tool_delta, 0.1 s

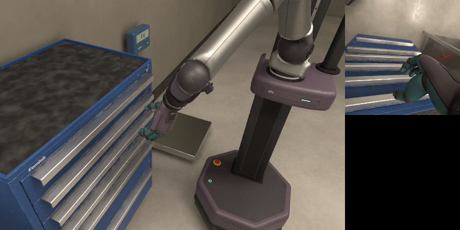R -49 480 601, -65 45 61, 9 84 -53, 49, tips 15 15 124, 21 78 125, 4 79 125, -12 79 122, -27 81 109. Camera 659, 3 61 79, 100 -5 0

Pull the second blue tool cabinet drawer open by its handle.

R499529527514485485501t500500500i500500500m500500500r500500500
